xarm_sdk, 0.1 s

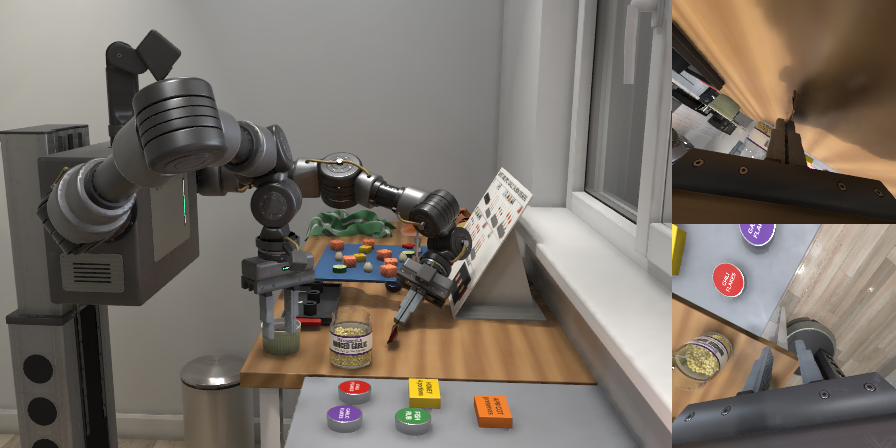R 400 -268 103, 0 0 -100, -71 -71 0, 32. L 592 23 23, -47 -65 -59, 88 -28 -39, 2. Base. Camera 613 -1344 511, -11 97 -21, 99 11 0
right.set_servo_cartesian([399.8, -268.1, 102.5, 179.9, 0.0, -45.0])
right.set_gripper_position(249)
left.set_servo_cartesian([591.9, 22.7, 22.6, -146.9, 45.0, 96.8])
left.set_gripper_position(12)
base.move(0.0, 0.0, 0.0)

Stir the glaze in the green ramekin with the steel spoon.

right.set_servo_cartesian([399.9, -267.9, 102.3, 179.9, 0.0, -45.0])
left.set_servo_cartesian([592.2, 22.3, 22.5, -146.9, 45.1, 96.8])
left.set_gripper_position(143)
base.move(0.1, 0.0, 0.0)
